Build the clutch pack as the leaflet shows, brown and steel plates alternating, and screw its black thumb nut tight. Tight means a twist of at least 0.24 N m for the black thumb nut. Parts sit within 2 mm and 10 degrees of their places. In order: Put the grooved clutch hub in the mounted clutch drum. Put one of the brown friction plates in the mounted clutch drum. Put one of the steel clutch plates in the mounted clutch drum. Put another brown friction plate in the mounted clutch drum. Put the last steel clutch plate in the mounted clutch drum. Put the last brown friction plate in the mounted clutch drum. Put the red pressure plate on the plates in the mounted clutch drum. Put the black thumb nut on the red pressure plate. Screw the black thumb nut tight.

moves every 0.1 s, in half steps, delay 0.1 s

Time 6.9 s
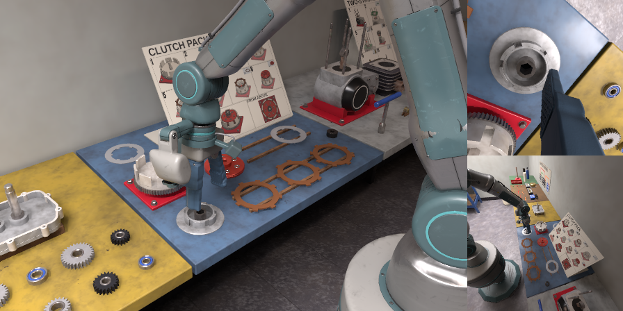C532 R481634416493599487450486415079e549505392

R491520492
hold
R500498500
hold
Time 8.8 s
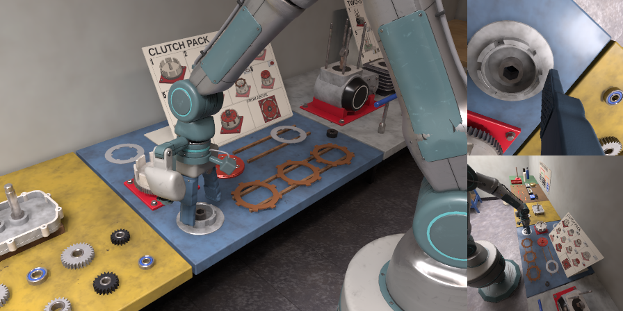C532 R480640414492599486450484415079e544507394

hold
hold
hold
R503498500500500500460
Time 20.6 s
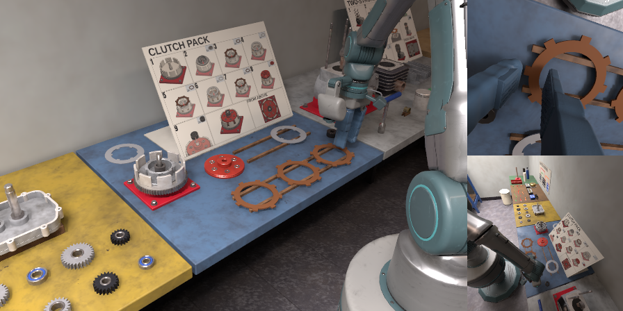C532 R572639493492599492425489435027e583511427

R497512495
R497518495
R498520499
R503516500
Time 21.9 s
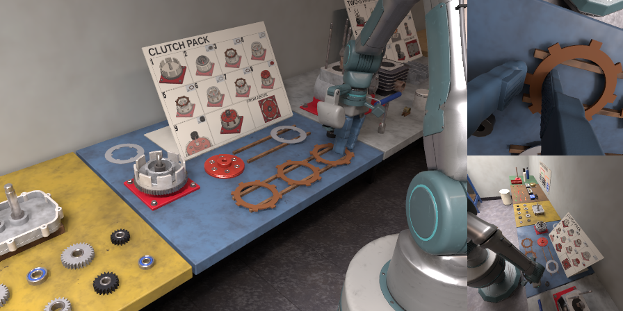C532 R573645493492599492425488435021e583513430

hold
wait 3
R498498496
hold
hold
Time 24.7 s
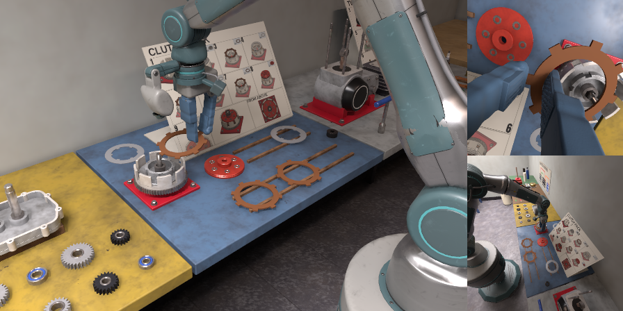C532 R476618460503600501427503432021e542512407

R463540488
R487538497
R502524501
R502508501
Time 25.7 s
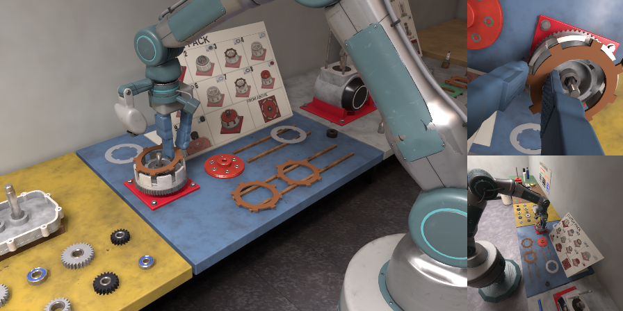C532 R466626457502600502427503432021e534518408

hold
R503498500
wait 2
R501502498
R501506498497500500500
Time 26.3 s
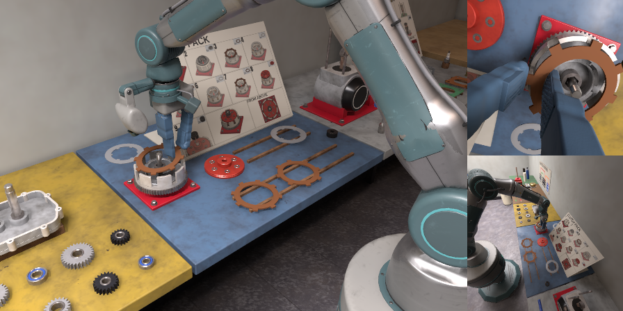C532 R466626457502600502427503432021e535517408

R503510500
R503510500
R503510500
R501508498
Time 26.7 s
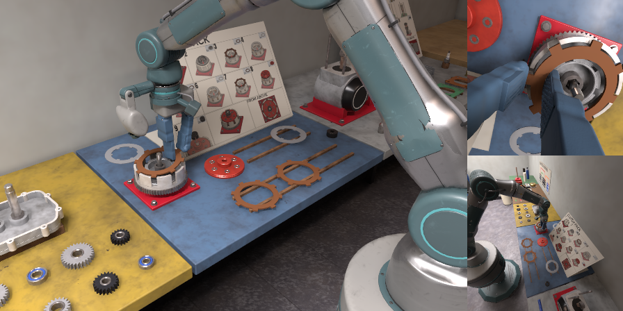C532 R466628457502600500426502432021e534518409

hold
hold
hold
R503498500502500501515
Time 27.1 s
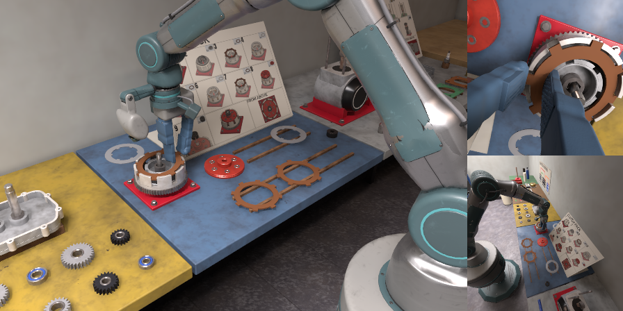C532 R466629457502600500427502432021e533519409

R503498500500500500510
R503496500500500500500
hold
hold
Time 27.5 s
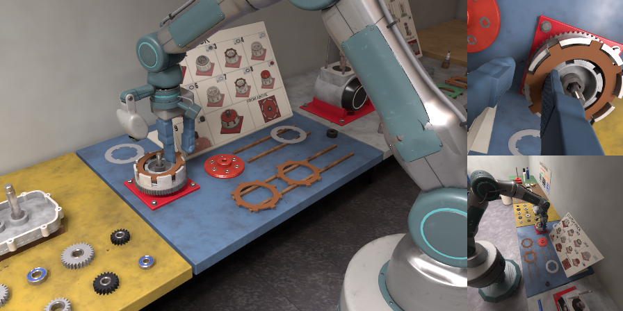C532 R466629457502600500427502432031e534519409

R503498500
R501498498
R497498495
R492496491
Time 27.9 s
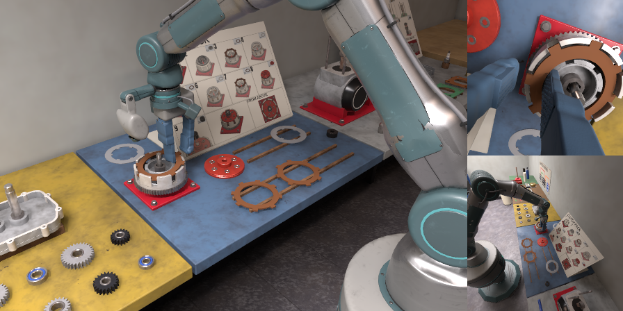C532 R466629457502600501427502432031e533519409

R494494492
R498490496
R501476498
R501460498
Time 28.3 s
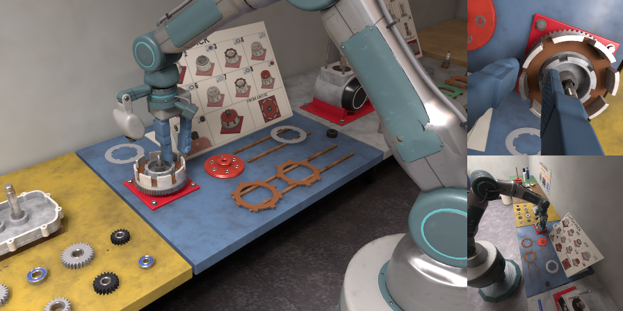C532 R465628456502600501427502432031e533519409

R501454498
R502458501
R502474501
hold
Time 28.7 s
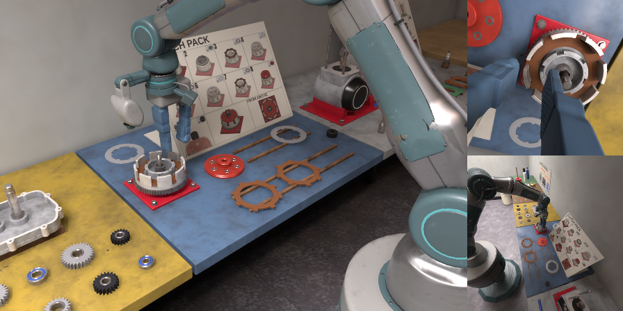C532 R465620456502600501427502432031e535517407

hold
hold
R514480509500500500495
R530466523
R559468544497500503500
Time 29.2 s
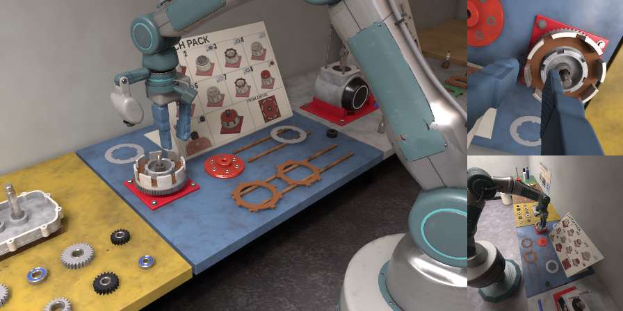C532 R465619457502600500427502432031e536516407

R582484561
R599496575496502505500
R603502580496502505500
R604510581496502505500
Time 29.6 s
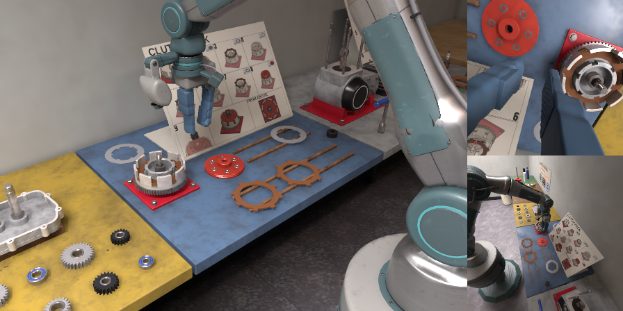C532 R480615468500600499426499432026e545513410

R603516580496502505500
R601524576496502505500
R601526576496500505500
R602528574496500505500
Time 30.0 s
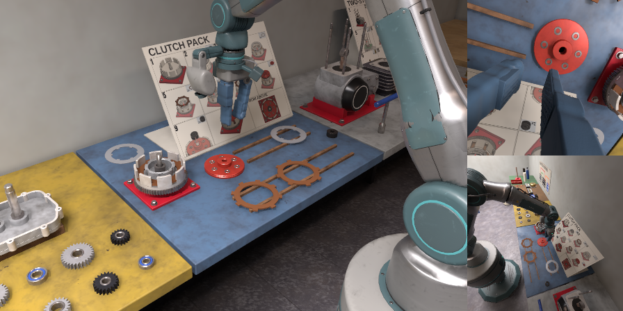C532 R500619484496600495426494434026e554512418

R602524574496502505500
R602524574496502505500
R601524576497502503500
R602528574497502503500
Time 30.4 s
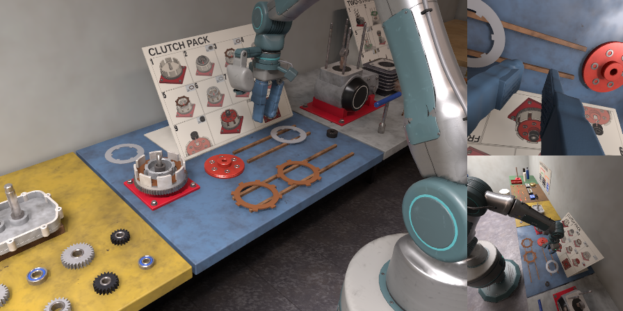C532 R520624500492599492426488434026e561516428

R599528572499502504500
R585532563
R567534551499500502500
R540536530
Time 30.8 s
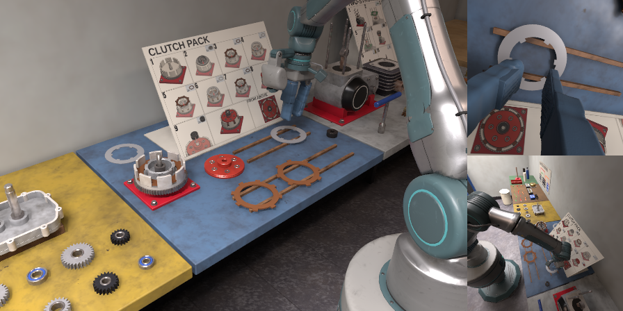C532 R542632516488599489425484435026e570524442

R520534514
R506522502
hold
hold
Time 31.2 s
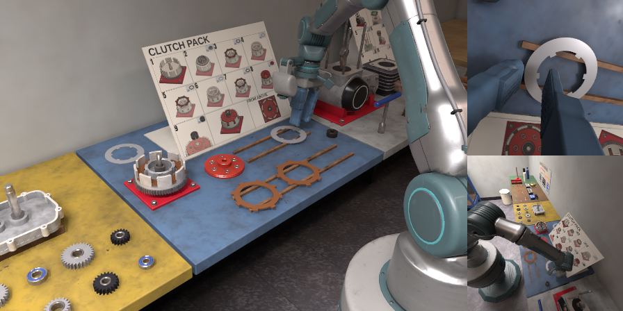C532 R546638519488599488426483435026e571527445

hold
hold
hold
R497496495
hold
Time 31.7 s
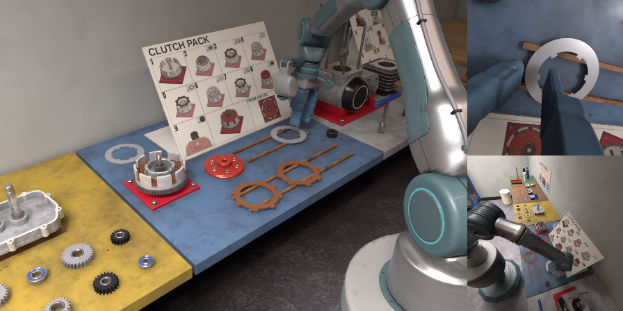C532 R546638519488599489425484435026e571527445

hold
hold
R501510496
R501524496503500500500
R501530496
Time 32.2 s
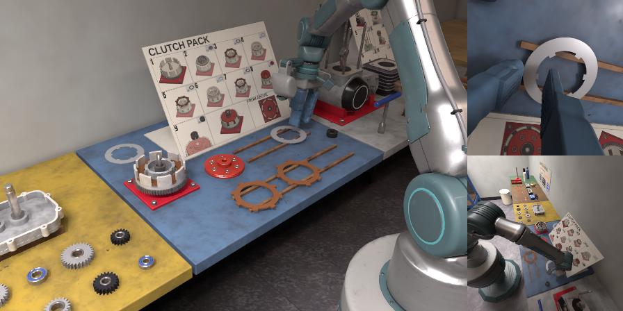C532 R545638519488599489425484435026e571527445

R501526496
R504516498
R506508502
R504502501
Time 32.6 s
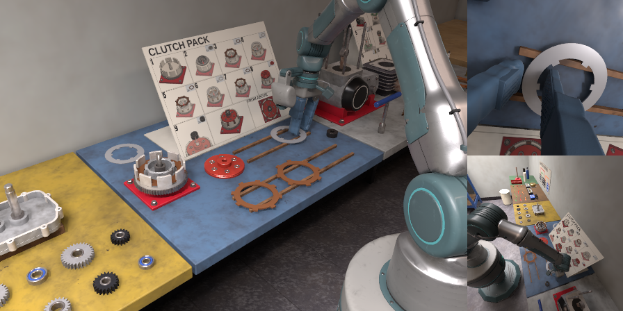C532 R546644519488599490425485435026e571529446

R501502498
hold
hold
R500498497500500500485
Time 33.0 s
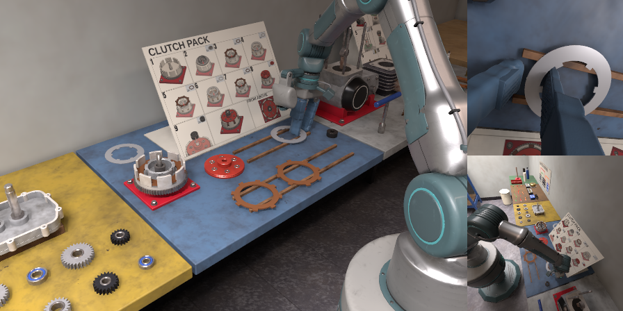C532 R546645519488599490425485435026e571529447

hold
hold
hold
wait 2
R497478495
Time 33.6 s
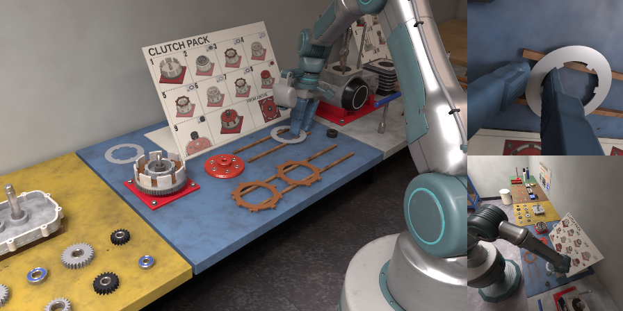C532 R546645519488599490426484435019e571529447

R491456490
R466438472501502498500
R439438452501504498500
R418450432503504497500
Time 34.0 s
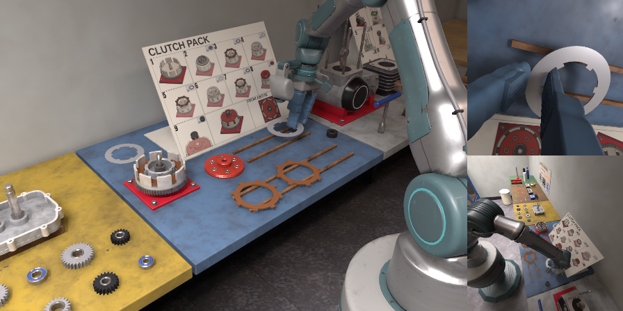C532 R542637516489599491425485436018e570526443

R411460423503504497500
R406468422503506497500
R402468424503508497500
R403468422503508497500
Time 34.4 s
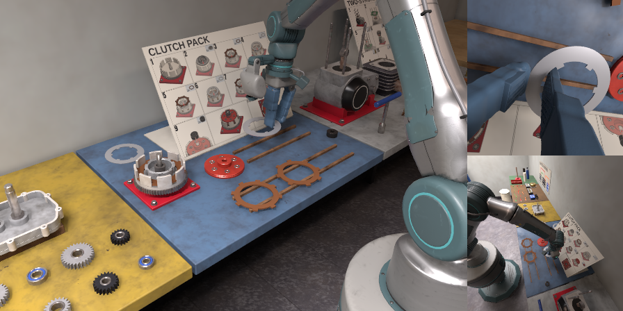C532 R524629501491599494422489438018e563517431

R403468419503508497500
R402470421504508495500
R399474421502508494500
R402476421501506496500
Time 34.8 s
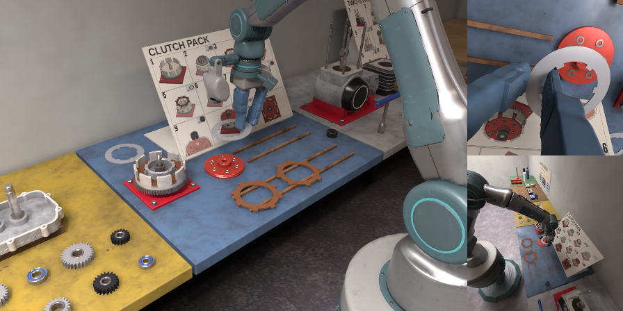C532 R504624486495600497418494443018e556513420

R406478419503506497500
R409478419503506497500
R406478419503506497500
R405480424501506498500
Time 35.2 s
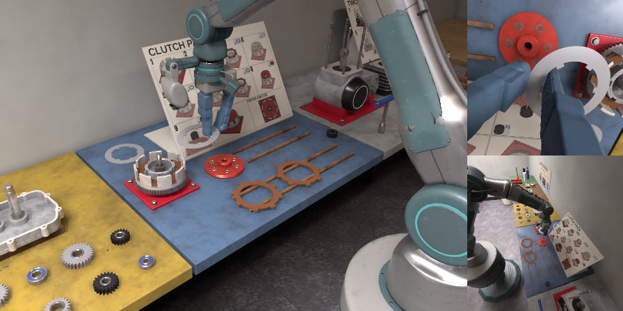C532 R485620470498600499415498447018e548512412

R407484428501506498500
R428506443
R452530458
R480544481499500502500
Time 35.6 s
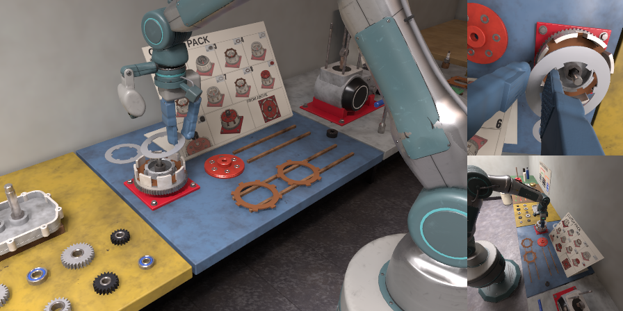C532 R468619457500600500414501449018e539514407

R495538493
R503522500
R503506500
hold
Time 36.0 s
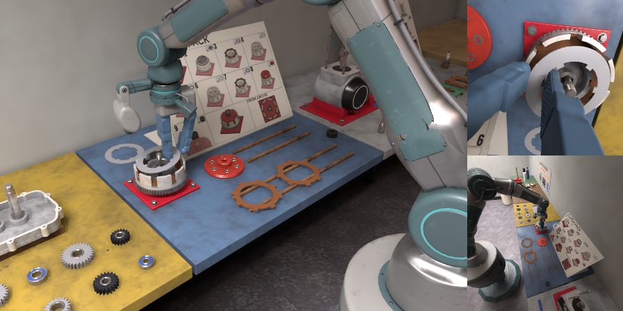C532 R466626455500600500414500450018e536517408

hold
hold
hold
R504498501
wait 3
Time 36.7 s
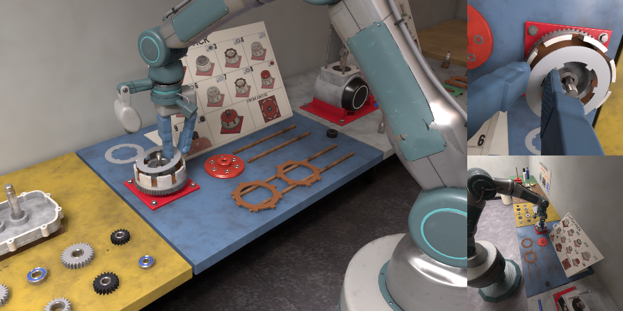C532 R466626455500600500414500450018e536517408

R503498497499498502500
R501500496497496503500
R501504496
R503508497
R503510497499500502500
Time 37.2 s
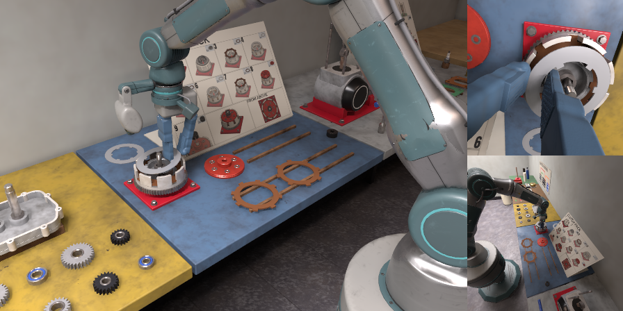C532 R466627455499600499415498448018e536516408

R501508498
R503506500
R503504500
hold
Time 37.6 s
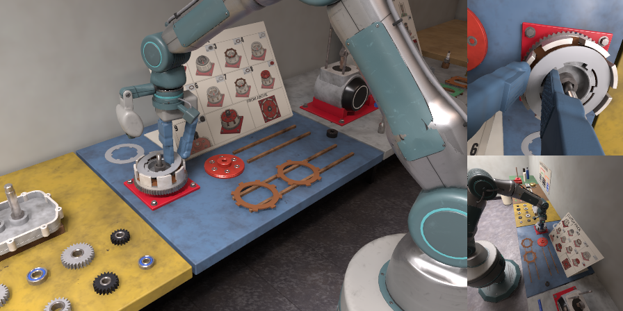C532 R466629454498600498415497448018e535517408

hold
hold
R501498498500500500515
R501498498500500500510
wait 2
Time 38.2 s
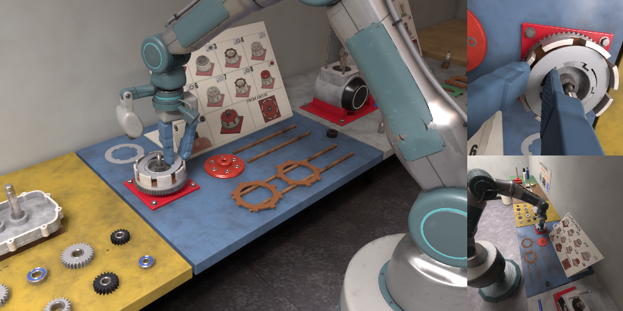C532 R466630454498600498415497448022e535517408

hold
hold
R500498500
R497498497
R497496495
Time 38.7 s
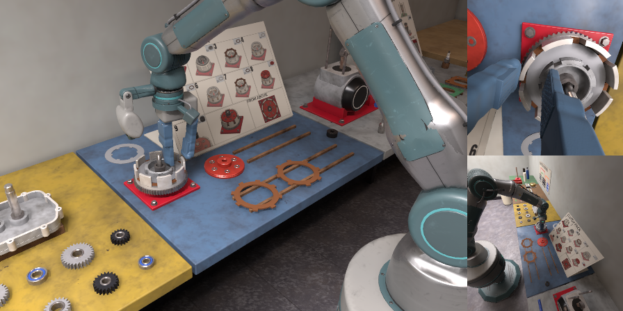C532 R466630455498600498415497448029e535517408

R498494496
R500484497
R500468500
R501456498
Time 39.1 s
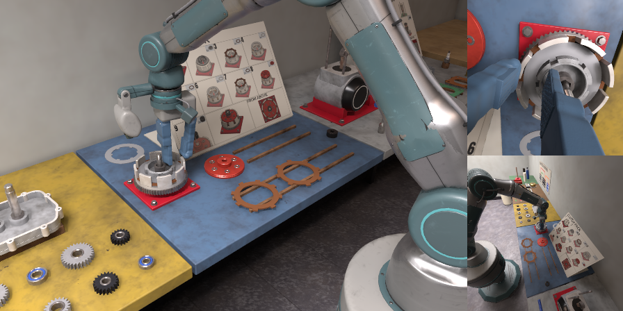C532 R465628454498600498415498448029e535517408

R501454498
R501464498
R500480500
hold
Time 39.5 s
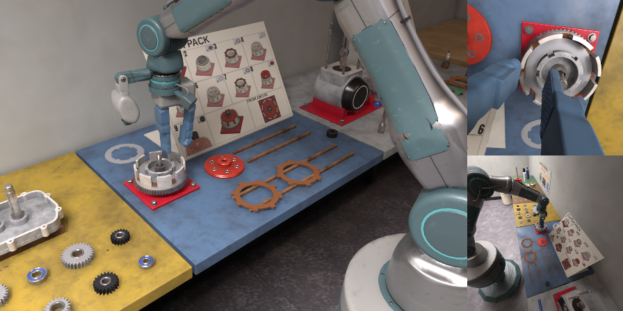C532 R465620454498600498415497448029e537515406

hold
hold
R516482503502500501495
R533470507
R568470512500498503500
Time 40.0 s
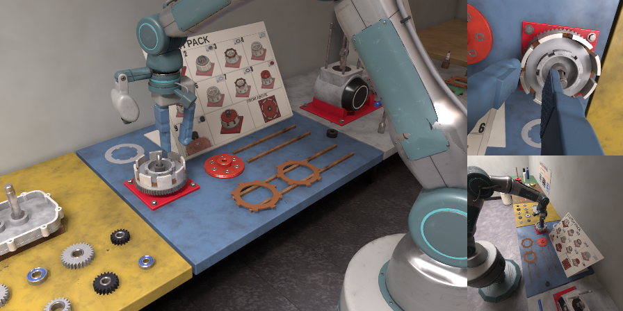C532 R466620454498600498415498448026e538514406

R595486517497496503500
R616500523496494505500
R622508526496492505500
R623516527496492505500
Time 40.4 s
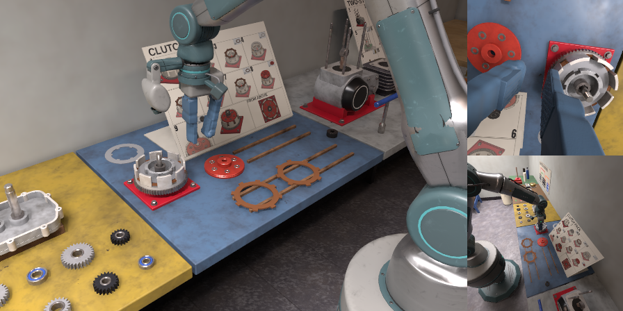C532 R482616457495600497416495446023e550508404

R622520526496492505500
R622526526496492505500
R620528524496492505500
R620530524496492502500
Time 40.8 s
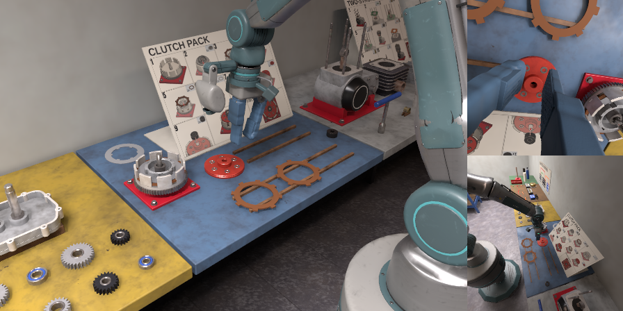C532 R507621463491599494420489441024e562504404

R617530522497492503500
R617530519497492503500
R612532518497494503500
R597534515497496500500
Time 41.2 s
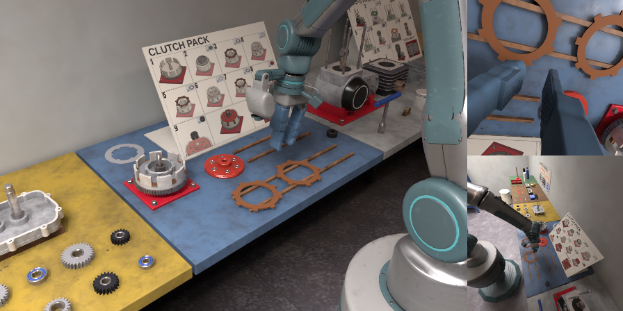C532 R530627468488599491424485437024e570503407

R576538511498496499500
R547538506
R523536501
R507522498
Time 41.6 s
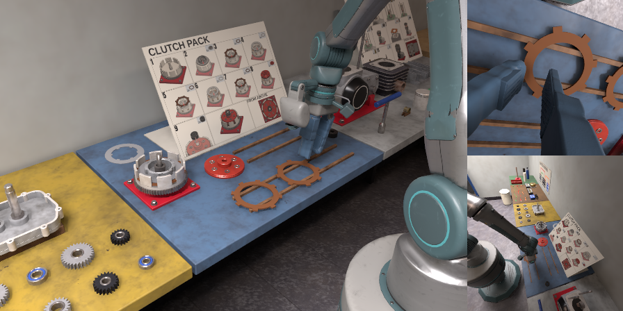C532 R546635470487598489426483435024e575504413

R501508498
hold
R500498497500500500500
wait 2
R500510497500502500500
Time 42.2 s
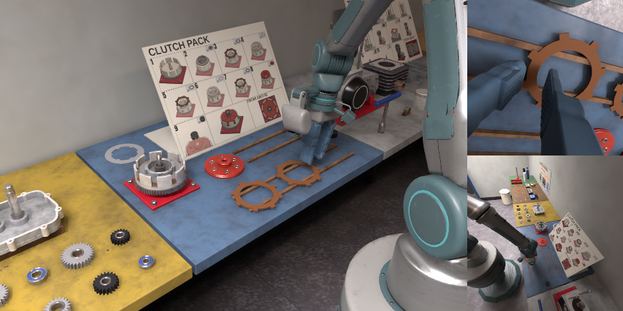C532 R547638470487599489426483435024e574505415

R501522496500504500500
R501530496
R501526496
R503518500
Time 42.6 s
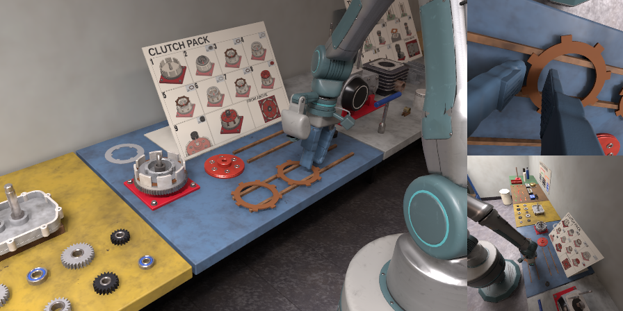C532 R547642470487599489425483437024e574507417

R506510502
R505504504
R502502501
hold
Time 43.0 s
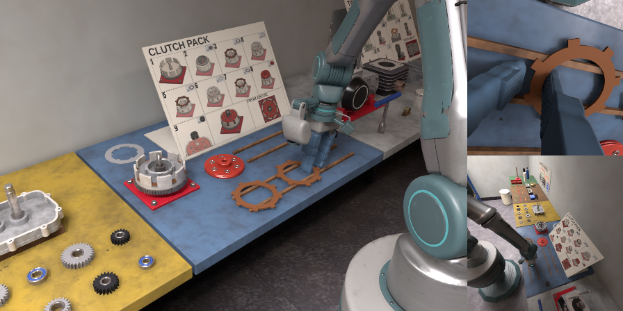C532 R548645471487599489425483437024e573508420

R500502500500500500485
hold
hold
hold
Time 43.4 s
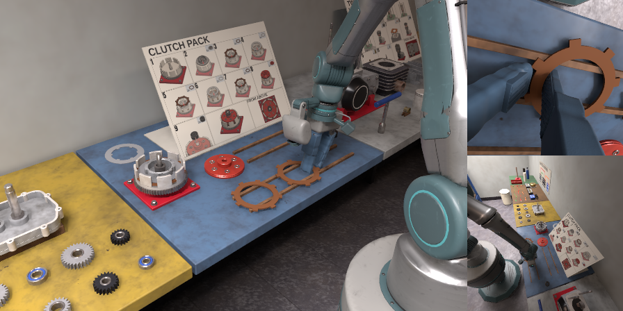C532 R548645471487598488425482437016e573508420

hold
hold
R497478497
R488454495501502498500
R457432485503506497500
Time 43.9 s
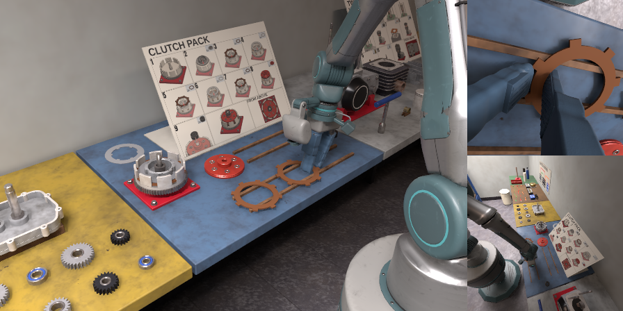C532 R548644471487598488425482437015e574508419

R424432479503510497500
R395440476504512495500
R383450475503516497500
R378456474503518497500
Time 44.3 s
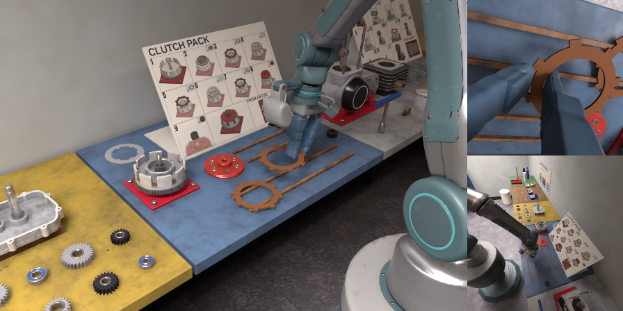C532 R535632468489599492420486441015e571503409

R377458473503518497500
R377460473504520495500
R376462475504520495500
R371466474504520495500
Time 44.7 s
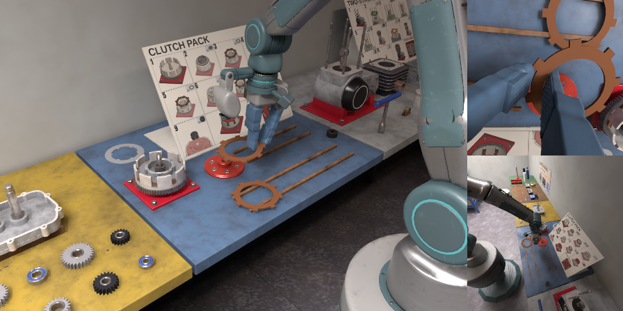C532 R510623463493600495413491452015e562504404

R368472471503518497500
R369480469501516496500
R378488471500514497500
R401510478501510498500
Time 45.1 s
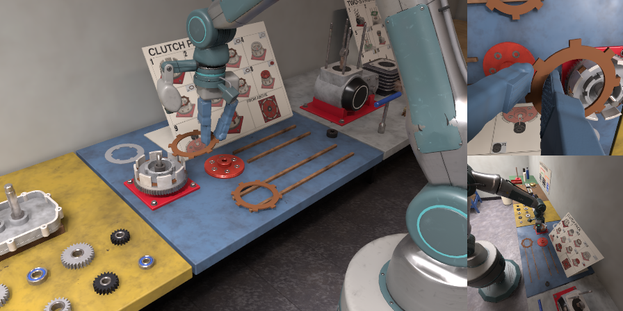C532 R484618457497600498407496463015e550508404

R429530485502506501500
R464542491
R487540497
R503526500
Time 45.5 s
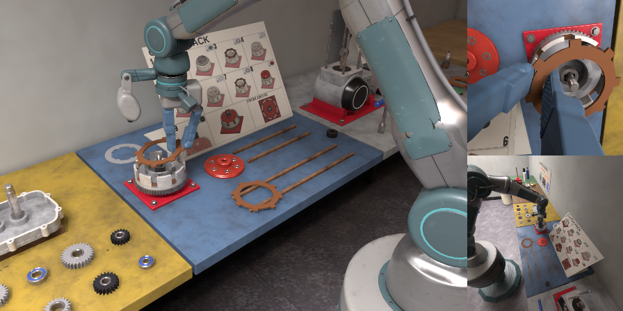C532 R468623454498600499405498468015e539514406

hold
R503498500
hold
hold
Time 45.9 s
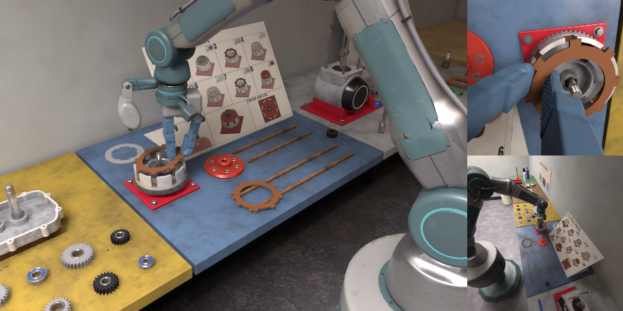C532 R468626454497600499405497468015e538515407

R500500500499500502500
R500504500
R500508500499500502500
R501510498
R503510497
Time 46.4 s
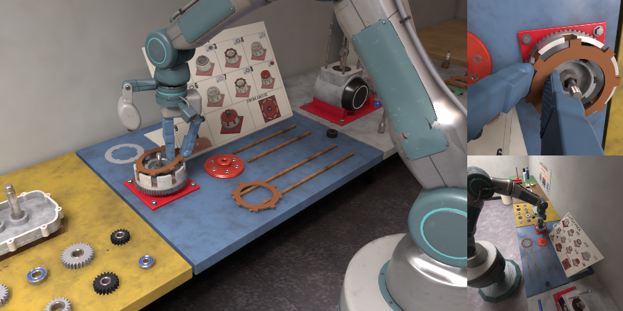C532 R468627454497600498405496468015e537515407

R504508498
R503504500
hold
R501498498
